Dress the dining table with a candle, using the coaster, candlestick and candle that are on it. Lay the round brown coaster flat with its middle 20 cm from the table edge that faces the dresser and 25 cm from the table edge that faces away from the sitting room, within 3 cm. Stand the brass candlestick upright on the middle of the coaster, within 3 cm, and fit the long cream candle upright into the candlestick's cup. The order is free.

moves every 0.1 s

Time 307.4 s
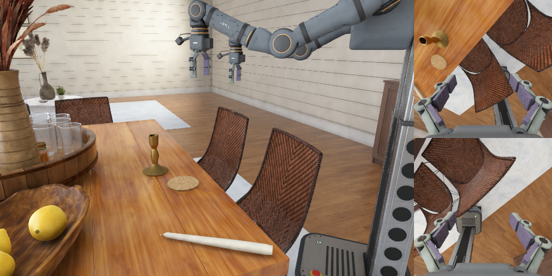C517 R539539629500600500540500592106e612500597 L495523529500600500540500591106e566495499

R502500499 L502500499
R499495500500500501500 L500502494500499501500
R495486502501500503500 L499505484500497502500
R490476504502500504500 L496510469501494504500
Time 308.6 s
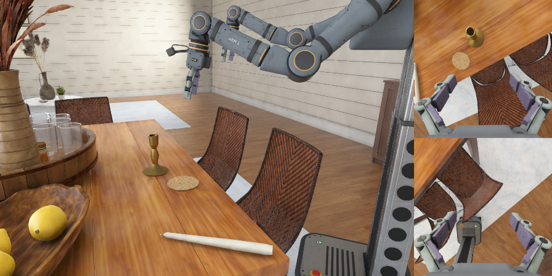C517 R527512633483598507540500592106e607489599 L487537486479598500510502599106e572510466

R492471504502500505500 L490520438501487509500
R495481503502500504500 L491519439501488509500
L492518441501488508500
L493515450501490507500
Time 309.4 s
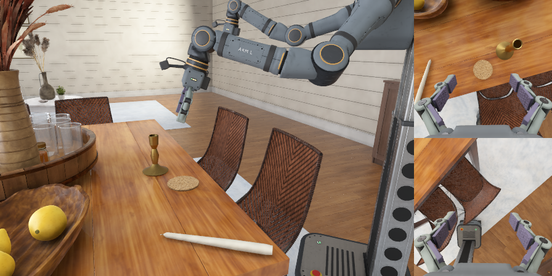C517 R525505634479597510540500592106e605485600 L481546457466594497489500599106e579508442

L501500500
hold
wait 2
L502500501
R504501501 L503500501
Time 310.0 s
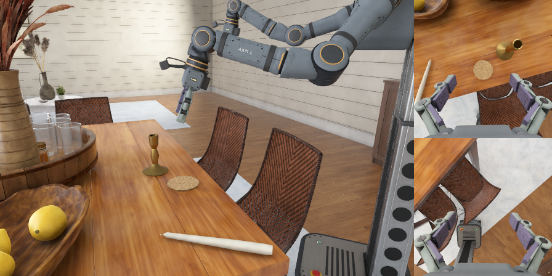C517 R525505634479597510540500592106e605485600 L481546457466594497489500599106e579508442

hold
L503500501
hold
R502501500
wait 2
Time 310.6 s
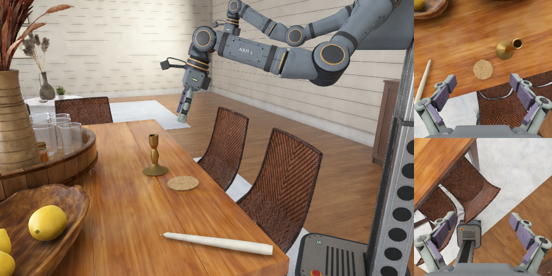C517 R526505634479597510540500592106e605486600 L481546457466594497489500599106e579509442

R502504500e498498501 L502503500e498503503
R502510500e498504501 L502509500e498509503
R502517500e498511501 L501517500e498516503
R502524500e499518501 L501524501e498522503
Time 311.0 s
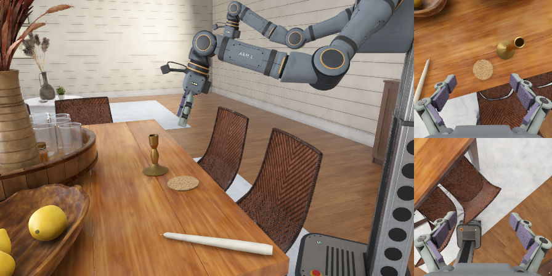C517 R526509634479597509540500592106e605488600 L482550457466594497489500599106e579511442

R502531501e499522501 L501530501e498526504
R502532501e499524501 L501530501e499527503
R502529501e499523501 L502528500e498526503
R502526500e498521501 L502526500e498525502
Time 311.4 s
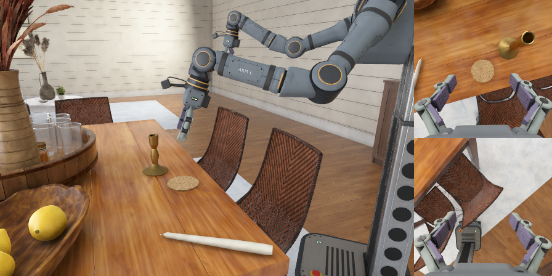C517 R526520634479597509540500592106e606498600 L481560457466594497489500599106e579520442

R502526500e498520501 L502525500e498525502
R502526500e498521501 L502526500e498525503
R502527500e498521501 L501526501e498525503
R502525500e498520501 L501524501e498525503
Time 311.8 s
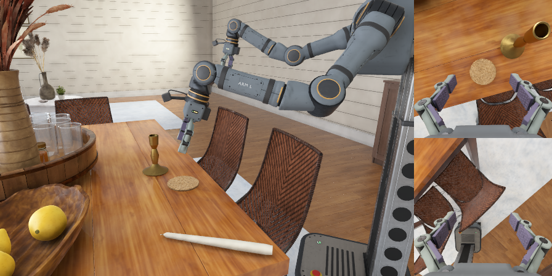C517 R526529634479597509540500592106e606507599 L481569457466594497489500599106e580529442

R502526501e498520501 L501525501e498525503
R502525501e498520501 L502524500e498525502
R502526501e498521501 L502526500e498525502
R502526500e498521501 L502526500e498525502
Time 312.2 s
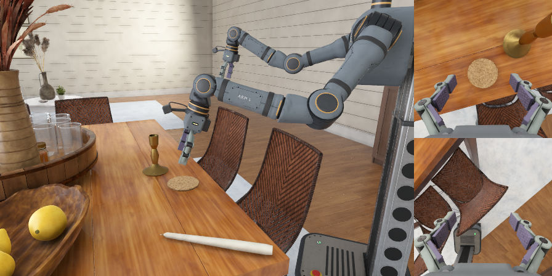C517 R526537634479597509540500592106e606516600 L482578457466594497489500599106e580538442

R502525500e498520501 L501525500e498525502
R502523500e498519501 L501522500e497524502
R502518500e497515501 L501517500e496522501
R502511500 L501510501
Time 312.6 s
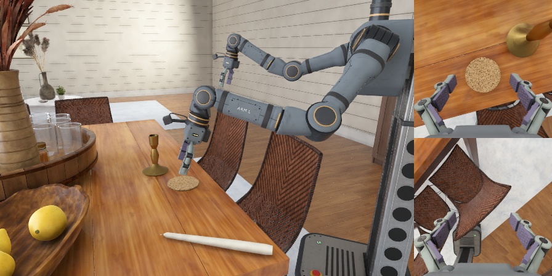C517 R526545634479597509540500592106e606524600 L481585457466594497489500599106e579547442

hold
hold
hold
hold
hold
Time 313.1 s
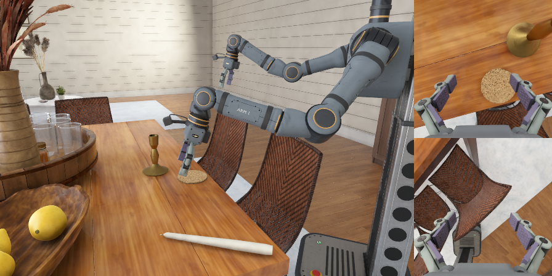C517 R526545634479597510540500592106e605525600 L481586457466594497489500599106e579548442

L505504507
L510509515
L514515523
L516519526
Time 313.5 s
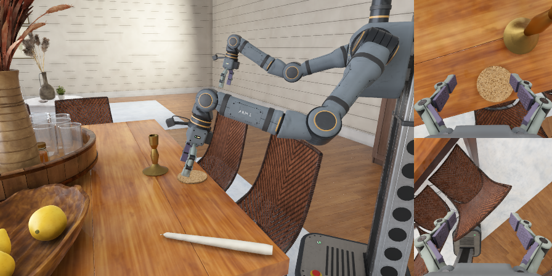C517 R526545634479597510540500592106e605525600 L484588461466594497489500599106e581551443

L512520520
L508521512
L503519504
L502517502
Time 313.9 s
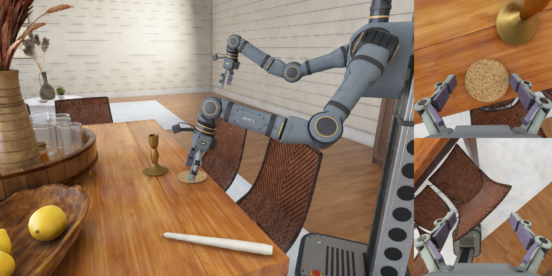C517 R526545634479597509540500592106e605525600 L487595467466594496489500599106e584555446

L501511501
hold
hold
hold
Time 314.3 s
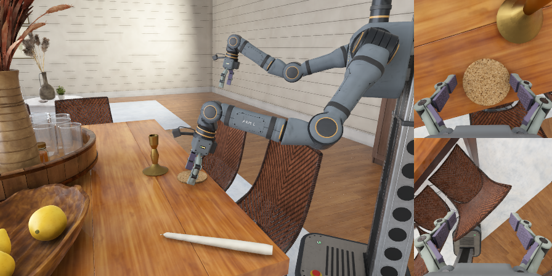C517 R526545634479597509540500592106e605525600 L487598467466594497489499599106e584555447

L501502500499500500482
hold
hold
hold
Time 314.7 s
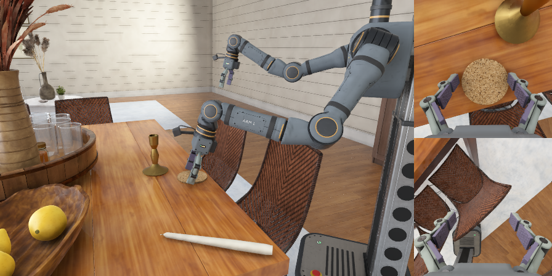C517 R526545635479597509540500592106e606525600 L487597468465594498490499599095e584555447

L501506496
hold
hold
L501505496498499499495
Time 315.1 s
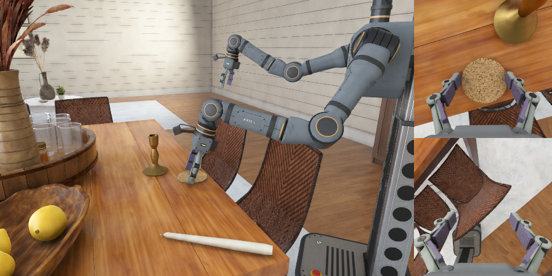C517 R526545635479597509540500592106e605525600 L487596468465594498490499599091e584555447

L501501496
L501494496
L501487497499500500500
L501482499
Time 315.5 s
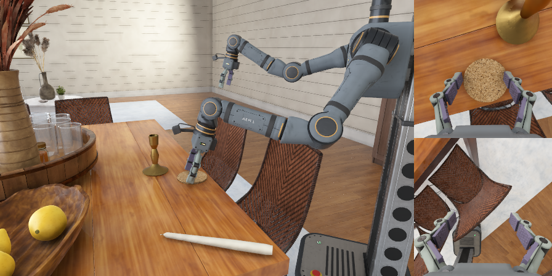C517 R526545634479597509540500592106e605525600 L487594467466594497489499599086e584554446

L502482500
L502500501
L501507500500500500500
R501501500 L501509500500500500505
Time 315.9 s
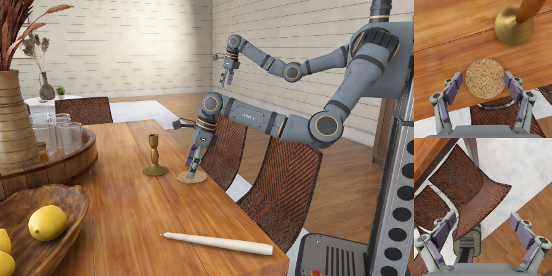C517 R526545634479597509540500592106e606526600 L487592467466594497489500599086e583554446

hold
hold
L502499500500500500515
hold
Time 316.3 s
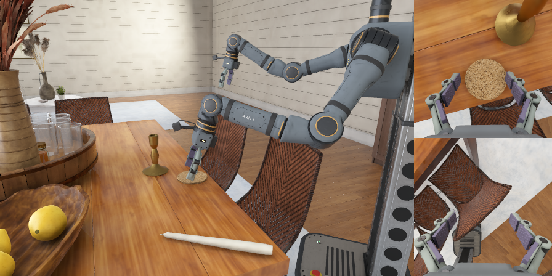C517 R526545634479597510540500592106e605525600 L487592467466594497489499599096e584554445

hold
hold
hold
L501505503
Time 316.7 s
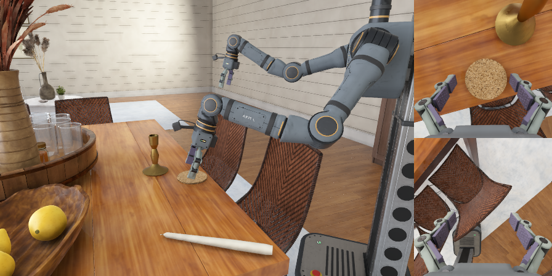C517 R526545634479597509540500592106e605525600 L487592467466594497489499599105e583554445

L502510506
L502515506499500500500
L502517504
L502513501
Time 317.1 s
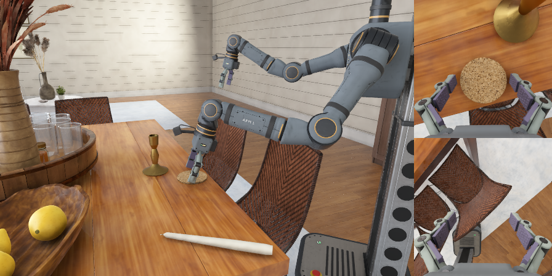C517 R526545634479597509540500592106e605525600 L487597468466594496489500599105e584556448

hold
L501502500
hold
L501500500500500500489
L501500500
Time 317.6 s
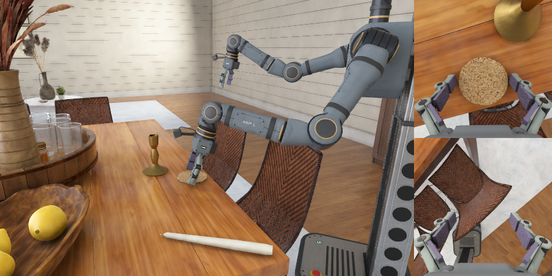C517 R526545634479597509540500592106e605525600 L487598468466594496489500599105e584556448

hold
hold
hold
hold
L501501500
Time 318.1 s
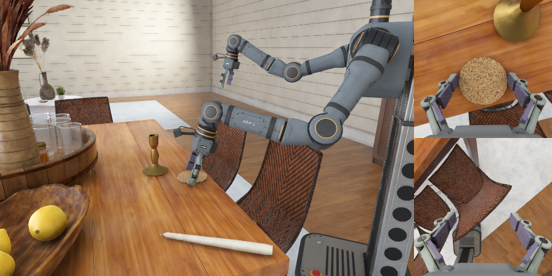C517 R526545634479597509540500592106e605525600 L487598468466594496489500599099e584556448

L501498500500500500494
L501493500
L502485500
L502480500
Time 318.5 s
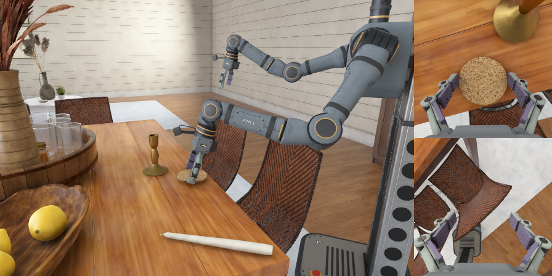C517 R526545634479597509540500592106e605525600 L487596468466594496489500599098e584555448

L502480500
L502485501
L501492501
hold
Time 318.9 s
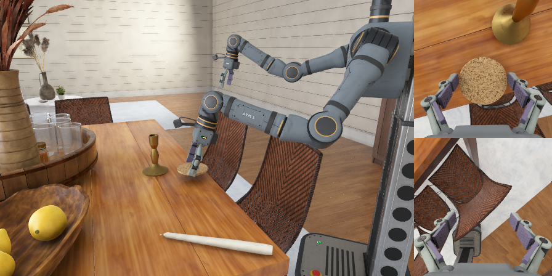C517 R526545634479597509540500592106e605525600 L488590468466594496489500599098e583554446

L501499500
hold
hold
L498500490500497500500
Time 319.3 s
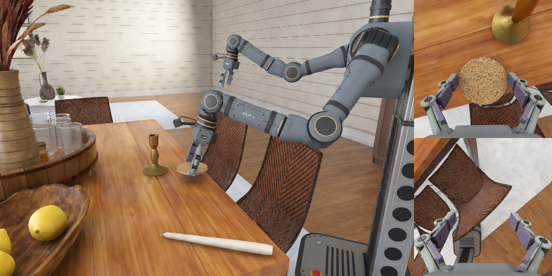C517 R526545634479597509540500592106e605525600 L488590468466594496489500599098e583554446

L495500479500494500500
L490500462500489500500
L488500449500486501500
L485500439500484501500
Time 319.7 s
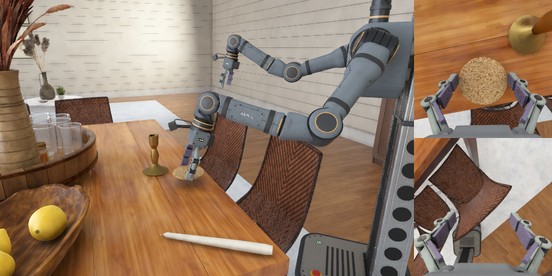C517 R526545634479597509540500592106e605525600 L484590458467594493479500598098e581550442

L484500435499483501500
L483500435499483501500
L484501436499483501500
L484501437499483501500
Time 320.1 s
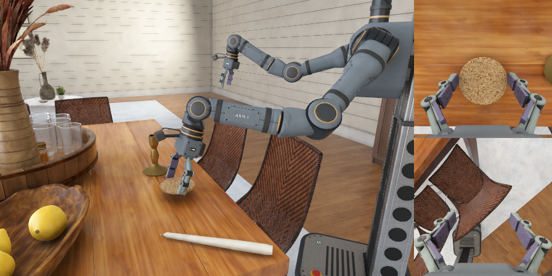C517 R526545634479597510540500592106e605526600 L478590435469594487459499591098e577543438

L484502438499483501500
L486509446499485501500
L489516458499488500500
L494521475498493500500
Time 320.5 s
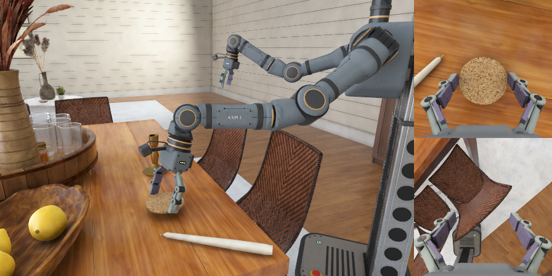C517 R526545634479597510540500592106e606526600 L472593415472594482443499582098e567534442

L498520489
L501514498498499501500
L502506501
hold
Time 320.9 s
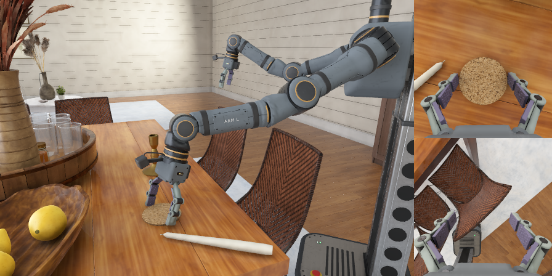C517 R526545634479597509540500592106e606526600 L471598412472594479441500580098e564530445

hold
hold
L501500501500500500500
hold
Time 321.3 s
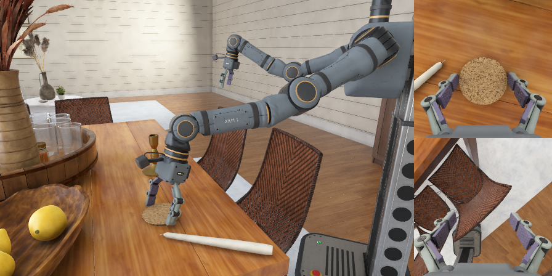C517 R526545634479597510540500592106e605525600 L471598412472594479440500580098e564530445

hold
L502500501
hold
hold
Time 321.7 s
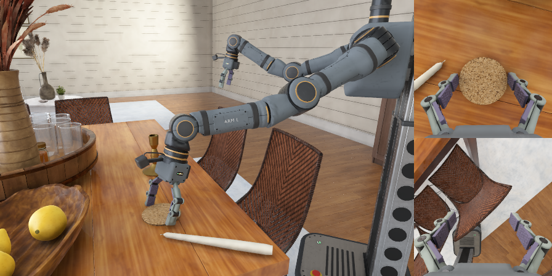C517 R526545634479597509540500592106e605525600 L470598412472594479440500580098e564530445

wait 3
L502500500500500500514
hold
hold
L502499501
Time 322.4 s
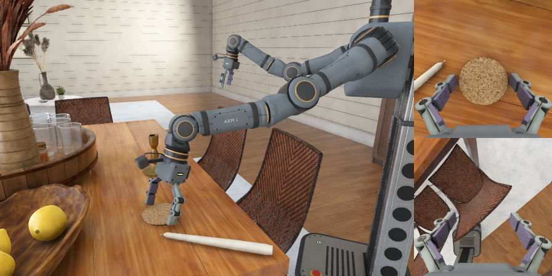C517 R526545634479597510540500592106e606526600 L470598412472594479440500580106e564530446

L502494502
L503486502
L502475510500502500496
L499466522500505500500
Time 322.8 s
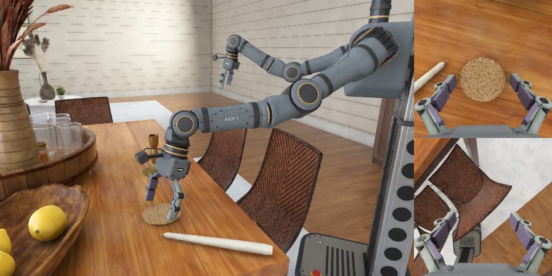C517 R526545634479597509540500592106e606525600 L471594413472594479441500581106e566532444

L496460536500509500491
L494458545500511500500
L494459549501512499490
L494460550501512499500
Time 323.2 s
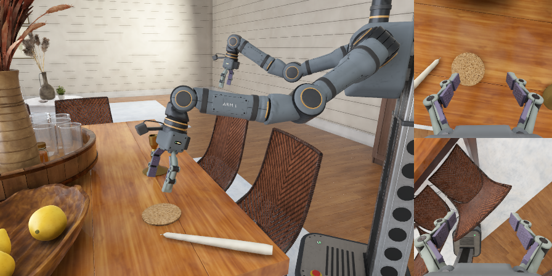C517 R526545634479597510540500592106e605525600 L469580427470594482451500587092e567534444

L494461551501512500494
L494462554500512500500
L494466556500512500494
L494470559500513500500
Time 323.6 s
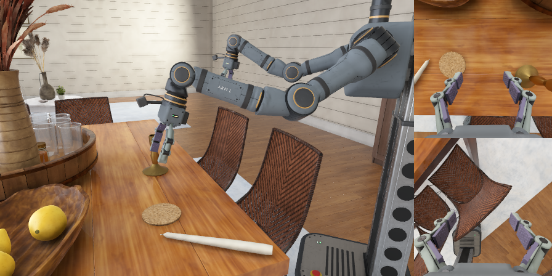C517 R526545634479597510540500592106e605525600 L466567445468594487464500593082e564534450

L494476561501513500494
L494480562501512500500
L493484562500512500495
L492488561500511500500
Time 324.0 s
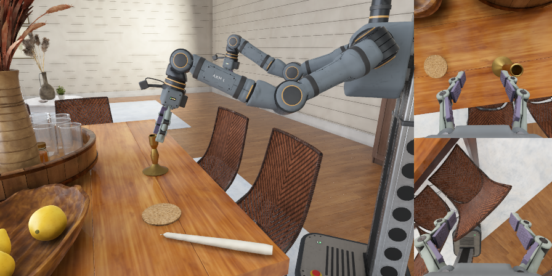C517 R526545634479597510540500592106e605526600 L464559466466594492478500598072e560533462

L493491554500510500500
L495493542500508500500
L498495527500505500500
hold
